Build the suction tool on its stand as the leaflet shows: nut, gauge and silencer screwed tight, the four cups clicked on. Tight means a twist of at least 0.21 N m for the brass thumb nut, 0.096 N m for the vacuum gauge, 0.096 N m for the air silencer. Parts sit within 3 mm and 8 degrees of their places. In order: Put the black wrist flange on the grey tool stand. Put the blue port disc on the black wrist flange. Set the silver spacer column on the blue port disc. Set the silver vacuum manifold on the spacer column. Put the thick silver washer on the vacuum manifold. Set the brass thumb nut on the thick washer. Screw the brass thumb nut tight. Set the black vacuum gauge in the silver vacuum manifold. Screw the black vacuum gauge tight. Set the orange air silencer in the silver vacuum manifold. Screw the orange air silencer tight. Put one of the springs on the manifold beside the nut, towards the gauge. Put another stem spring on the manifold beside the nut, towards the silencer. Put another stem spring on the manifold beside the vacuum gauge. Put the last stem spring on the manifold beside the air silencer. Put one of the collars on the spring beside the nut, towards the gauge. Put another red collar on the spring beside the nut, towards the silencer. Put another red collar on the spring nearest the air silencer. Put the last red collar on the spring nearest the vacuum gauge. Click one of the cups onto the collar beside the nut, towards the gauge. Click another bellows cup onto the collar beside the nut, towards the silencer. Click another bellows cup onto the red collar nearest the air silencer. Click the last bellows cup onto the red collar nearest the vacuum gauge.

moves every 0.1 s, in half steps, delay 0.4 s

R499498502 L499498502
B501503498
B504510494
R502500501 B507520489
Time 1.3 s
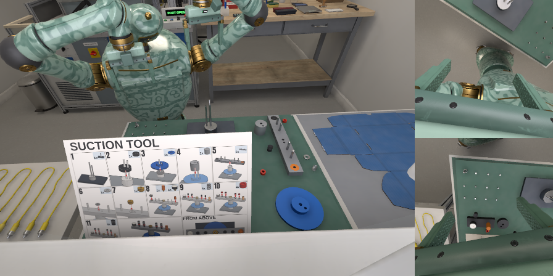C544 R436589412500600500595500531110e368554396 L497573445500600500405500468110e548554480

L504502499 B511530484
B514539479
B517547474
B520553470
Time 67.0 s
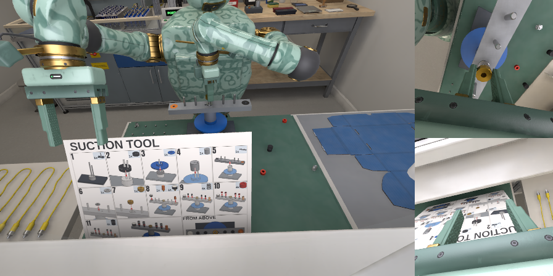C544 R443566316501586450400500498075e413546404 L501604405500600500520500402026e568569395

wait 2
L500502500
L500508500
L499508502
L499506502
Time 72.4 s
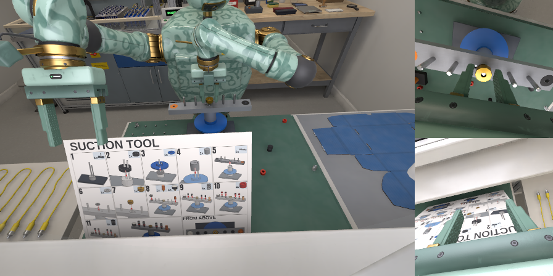C544 R443565316501586450400500498075e413546404 L501606405500600500598500522035e567574394

L499498502500434500500
hold
hold
L501500503500508500500
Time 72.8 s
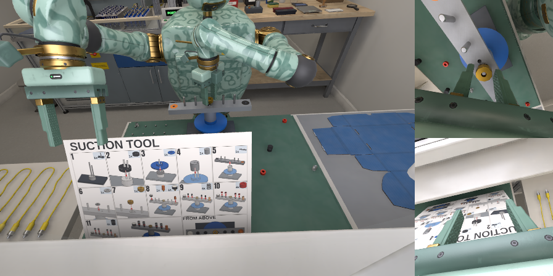C544 R443566316501586450400500498075e413546404 L501606405500600500551500586030e567574394

L501500503500546500500
L501500503500588500500
L501500503500608500500
L500500500498612499500
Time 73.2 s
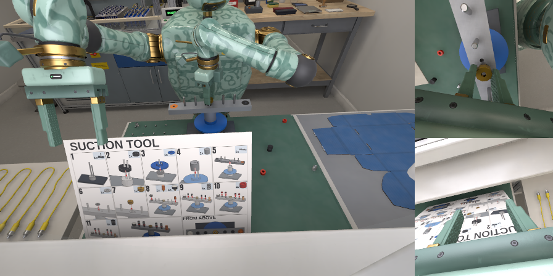C544 R443565316501586450400500498075e413546404 L501606405500600499543501590026e567574394

L500500500498612499500
L500500500498612499500
L500500500498612499500
L500500500498612499500
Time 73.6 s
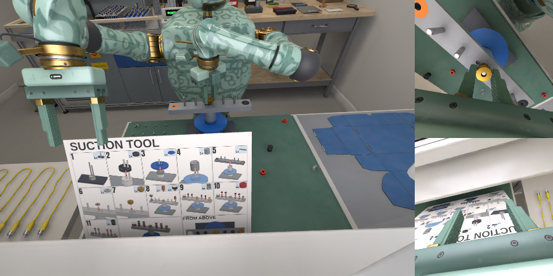C544 R443566316501586450400500498075e413546404 L501606405500600500592500538026e569568395

L499500502498612499500e503480505
L499500502498612499500
L499500502500612500500
L500500500500612500500
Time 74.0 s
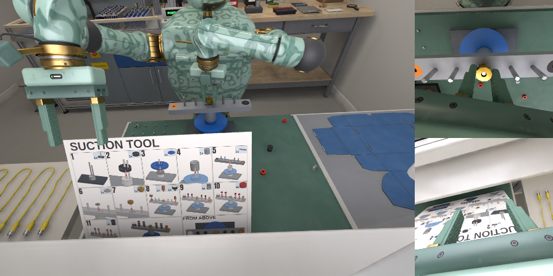C544 R443565316501586450400500498075e413546404 L501606405500600500590500457026e571561396

L500500500498612499500
L500500500498612499500
L499500502500612500500
L499500502500612500500e501488504
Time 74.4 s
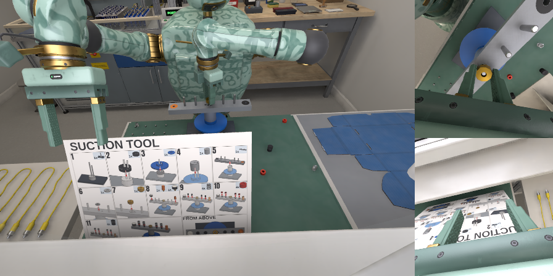C544 R443565316501586450400500498075e413546404 L501606405500600500528500404026e571557398

L499500502500612500500
L500500500500612500500
L500500500500612500500
L500500500500610500500
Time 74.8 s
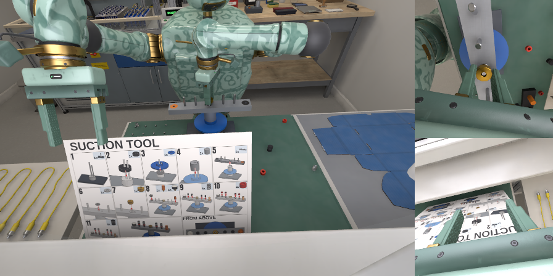C544 R443566316501586450400500498075e413546404 L501606405500600500447500415026e572553399

L499500502500612500500
L499500502500612500500
L499500502500612500500
L500500500500604500500
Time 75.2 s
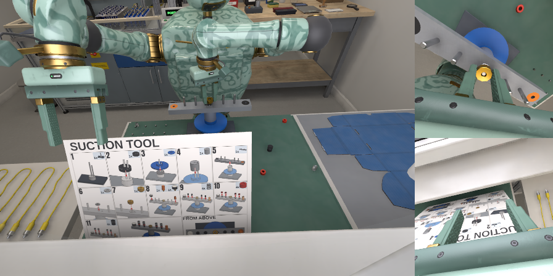C544 R443565316501586450400500498075e413546404 L501606405500600500402500482026e572550400

L500500500500566500500
hold
L500500500500504500500
hold
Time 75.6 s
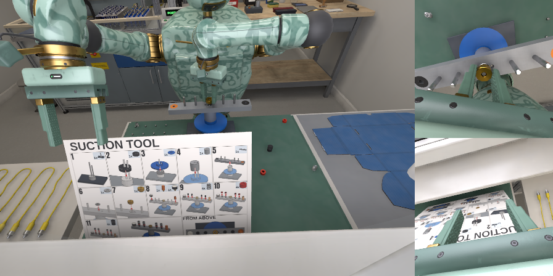C544 R443565316501586450400500498075e413546404 L501606405500600500420500560026e572548401

hold
L499500502500500500510
L499500502500500500509
hold
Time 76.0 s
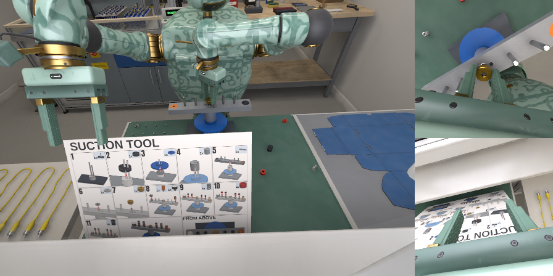C544 R443565316501586450400500498075e413546404 L501606405500600500426500568026e572547402

hold
L502500501500492500500
L500500500500452500500
L499500502500412500500e502512494
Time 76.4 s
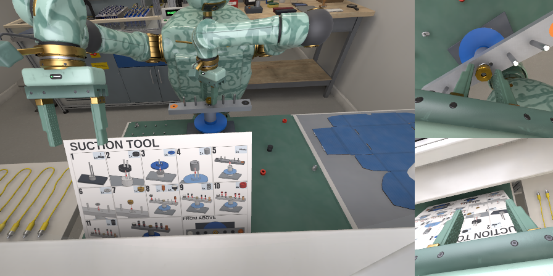C544 R443566316501586450400500498075e413546404 L501606405500600500426500568035e572547401

L499498502500392500500
L501498503500388500500
L500498500500388500500
L500500500500388500500e498518493
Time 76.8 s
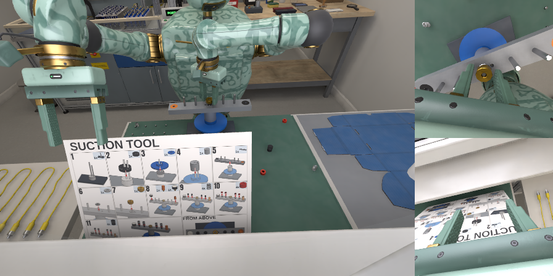C544 R443565316501586450400500498075e413546404 L501607405500600500408500539035e572549401

L499500502500388500500
L499500502497390501500
L501498503498390499500
L501498503500388500500
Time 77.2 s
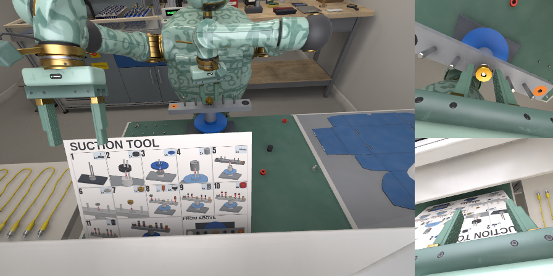C544 R443565316501586450400500498075e413546404 L501606405501600500409501458035e572551400

L499500502500388500500
L500500500500388500500e499526491
L500498500500388500500
L501500503499388502500
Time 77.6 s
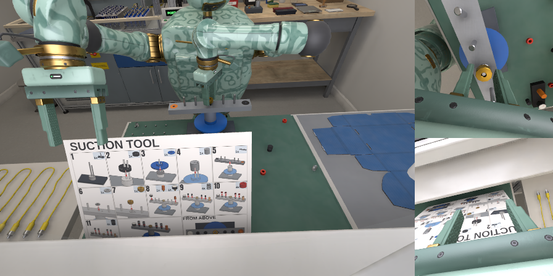C544 R443565316501586450400500498075e413546404 L501606405501600500470500405035e572554399

L501500503500388500500
L500498500500388500500
L499498502500388500500
L499500502500390500500
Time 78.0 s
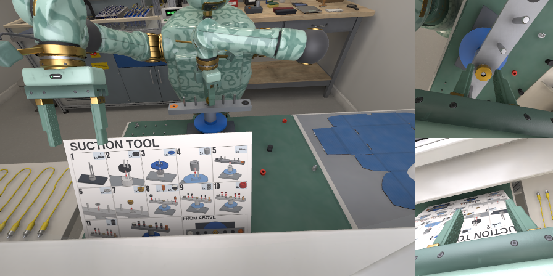C544 R443566316501586450400500498075e413546404 L501607405500600500551500414035e571559397

L499500502500390500500
L500500500500388500500e492530493
L501500503500388500500
L501500503500388500500
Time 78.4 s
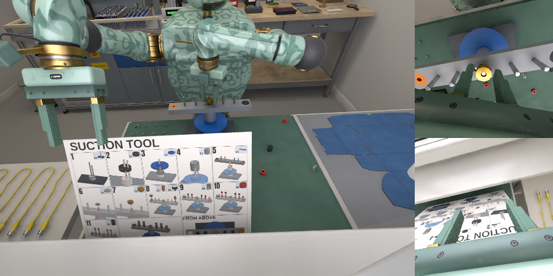C544 R443565316501586450400500498075e413546404 L501606405500600500598500480035e571563396

L499498502501388498500
L499498502501396498465
L500500500500436500500
L502500501500478500500
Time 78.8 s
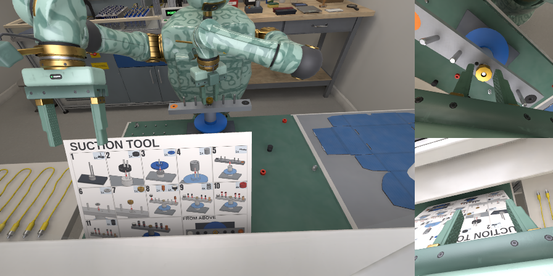C544 R443566316501586450400500498075e413546404 L501607405500600499580501560035e569569395

hold
L501500503500508500500
L499500502500548500500
L499500502500590500500e506484502
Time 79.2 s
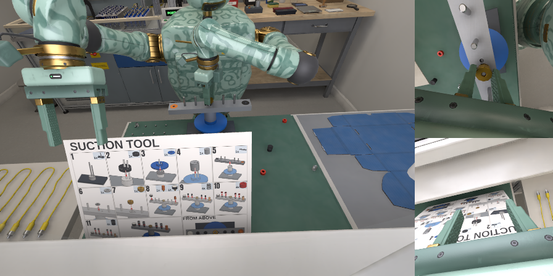C544 R443565316501586450400500498075e413546404 L501606405500600500541500591027e568572394

L502500501500608500500
L502500501500612500500
L502500501498612499500
L500500500498612499500
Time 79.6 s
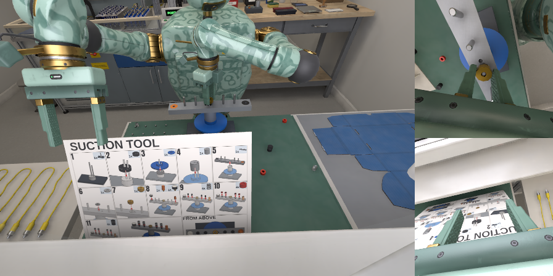C544 R443566316501586450400500498075e413546404 L501606405500600500569500572027e569570395

L500502500498612499500
L499502502500612500500
L500502500500612500500e507484504
L500502500500612500500
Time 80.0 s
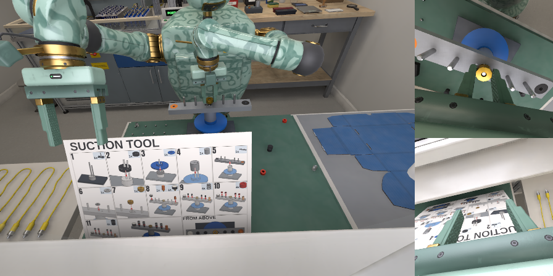C544 R443565316501586450400500498075e413546404 L501606405500600500600500497027e570564396

L500502500498612499500
L500502500498612499500
L499502502500612500500
L499502502500612500500
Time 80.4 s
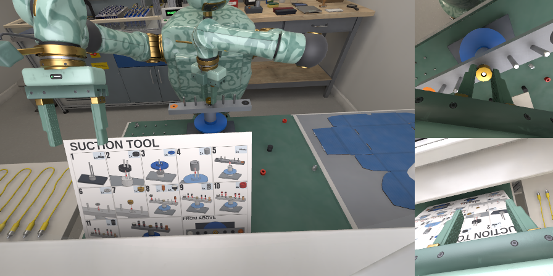C544 R443566316501586450400500498075e413546404 L501606405500600500565500424027e571559397

L500502500500612500500
L500502500500612500500e503492503
L500502500500612500500
L500502500500612500500
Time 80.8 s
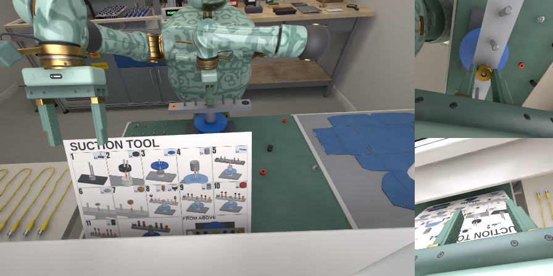C544 R443566316501586450400500498075e413546404 L501606405500600500487500401027e572554399

L499502502498612499500
L500502500498612499500
L500502500500612500500
L500502500500610500500
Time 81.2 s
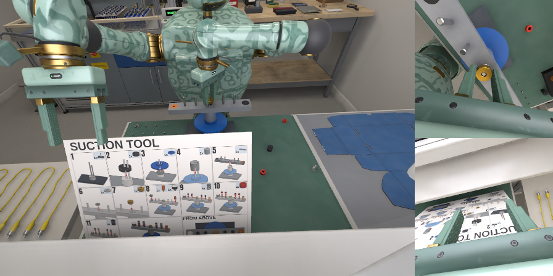C544 R443565316501586450400500498075e413546404 L501606405500600500417500444027e572552400

L500502500500612500500
L500502500500604500500
L500502500498566499500
hold
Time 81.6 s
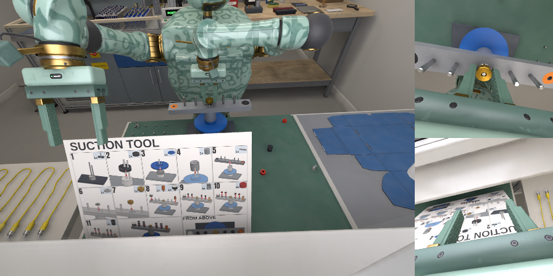C544 R443565316501586450400500498075e413546404 L501606405500600500403500523027e572549401

L500502500500504500500
hold
hold
L500502500500498500510
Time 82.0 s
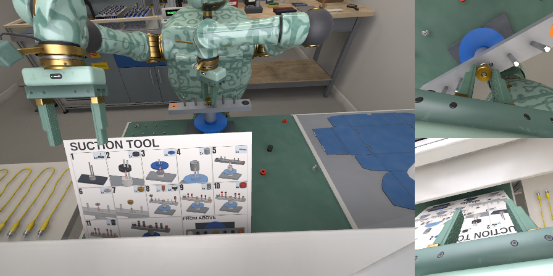C544 R443565316501586450400500498075e413546404 L501606405500600500426500568027e572547402

L500502500500498500508
hold
hold
L499498502500492500500
L499498502500454500500
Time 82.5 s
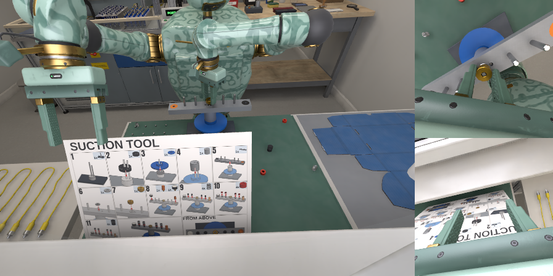C544 R443565316501586450400500498075e413546404 L501607405500600500426500568037e572548401

L499498502500412500500
L501500503500392500500e500514494
L501500503500388500500
L500500500500388500500
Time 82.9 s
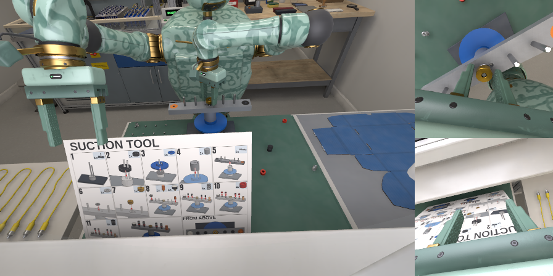C544 R443565316501586450400500498075e413546404 L501607405500600500422500563035e572548401

L499498502500388500500
L499498502500388500500
L499500502500390500500e500516494
L499500502500388500500
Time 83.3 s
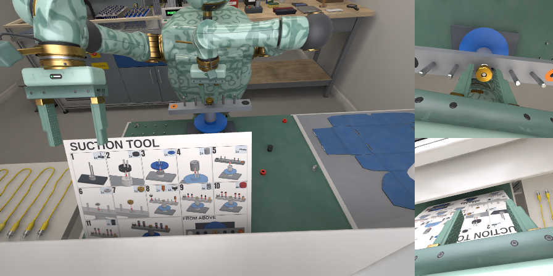C544 R443566316501586450400500498075e413546404 L501607405500600500401500488035e572550400

L502500501500388500500
L502498501500388500500e498520493
L499498502500388500500
L499500502498390499500
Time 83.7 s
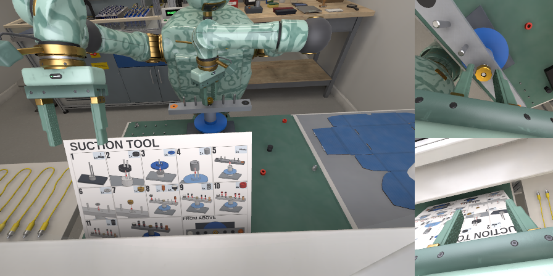C544 R443565316501586450400500498075e413546404 L501607405500600500442500418035e571553399

L499500502498390499500
L501500503500388500500
L502498501500388500500e498526493
L500498500500388500500
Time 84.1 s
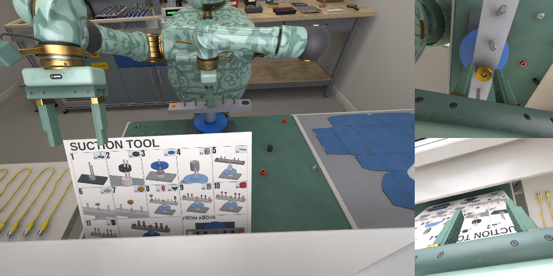C544 R443566316501586450400500498075e413546404 L501607405500600500522500403035e571557398

L499500502500388500500
L499500502500388500500
L500500500500388500500
L499500502500388500500
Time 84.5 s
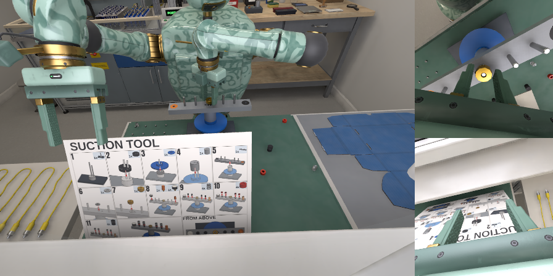C544 R443565316501586450400500498075e413546404 L501607405500600500587500451035e571562396

L501498503500390500500
L501500503500390500500e489530494
L499500502501396498465
L499500502501434498500
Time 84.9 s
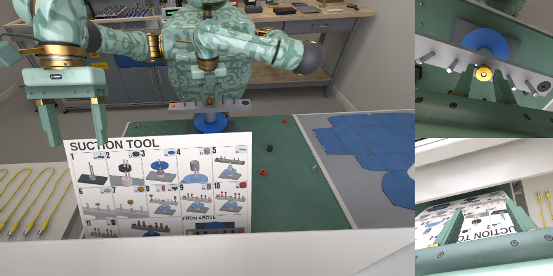C544 R443566316501586450400500498075e413546404 L501607405500600500595500533035e570567395

L500498500500476500500
hold
L499498502500508500500
L499498502500548500500
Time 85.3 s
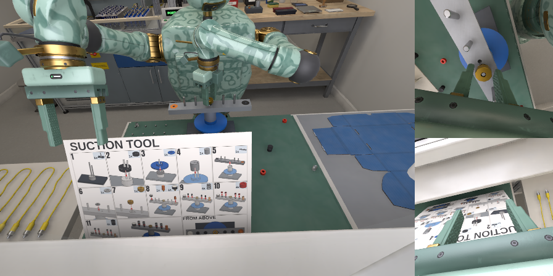C544 R443566316501586450400500498075e413546404 L501607405500600500545500589027e568572394

L499500502500590500500
L501500503498608499500
L502500501498612499500
L502500501500612500500e507480504
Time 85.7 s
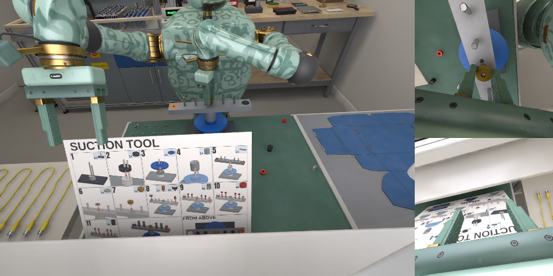C544 R443565316501586450400500498075e413546404 L501607405500600500547500588027e568571394

L499500502500612500500
L499500502500610500500
L499500502498612499500
L500500500498612499500
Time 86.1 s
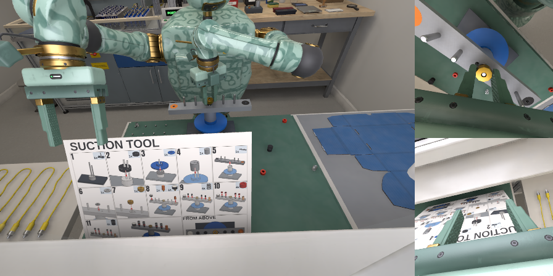C544 R443566316501586450400500498075e413546404 L501607405500600500596500528027e570565396

L500500500500612500500
L499500502500612500500
L499500502500612500500
L499500502500612500500e503490503
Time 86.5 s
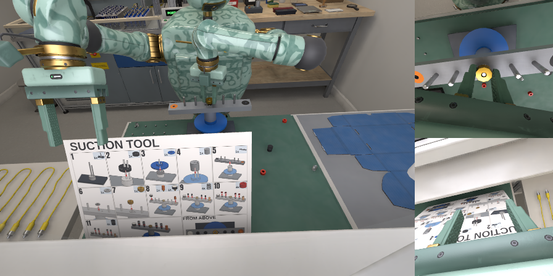C544 R443566316501586450400500498075e413546404 L501607405500600500585499447027e571560397

L500500500500612500500
L500500500500612500500
L500500500500612500500
L500500500500610500500
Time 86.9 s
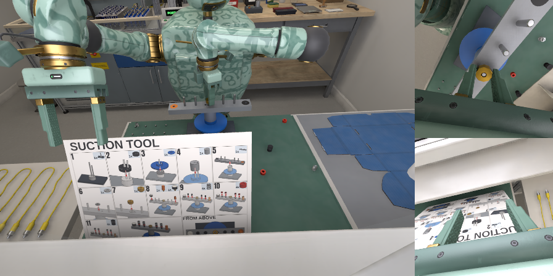C544 R443566316501586450400500498075e413546404 L501607405500600500518500402027e571556398

L500500500500610500500
L500500500500612500500
L500500500500612500500
L500500500500612500500
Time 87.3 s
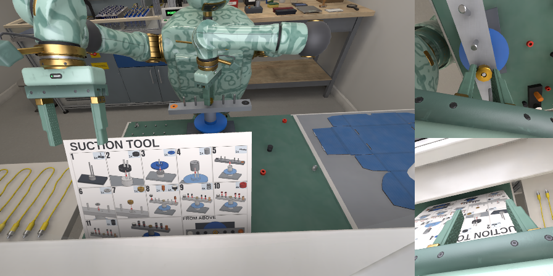C544 R443565316501586450400500498075e413546404 L501607405500600500439500421027e572552399

L500500500500612500500
L500500500498612499500
L500500500500604500500
L500500500500566500500
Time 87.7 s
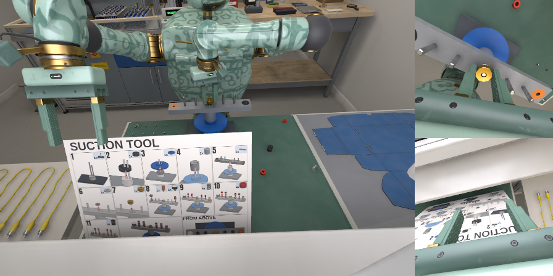C544 R443565316501586450400500498075e413546404 L501607405500600500400500492027e572549401

hold
hold
hold
L500500500500500500510
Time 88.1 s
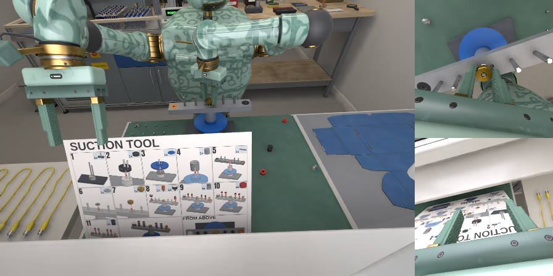C544 R443565316501586450400500498075e413546404 L501607405500600500423500564027e572547401

L500500500500500500508
hold
hold
L499498502498476499500
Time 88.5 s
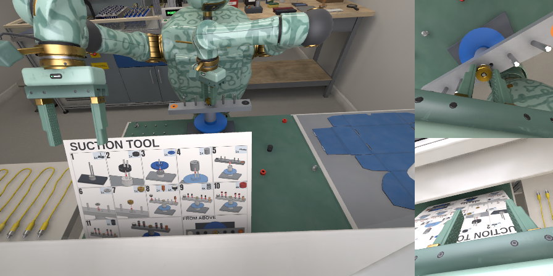C544 R443565316501586450400500498075e413546404 L501607405500600500426500567031e572547401

L499498502498432499500
L501500503499400502500e502514494
L501500503499388502500
L501500503500388500500
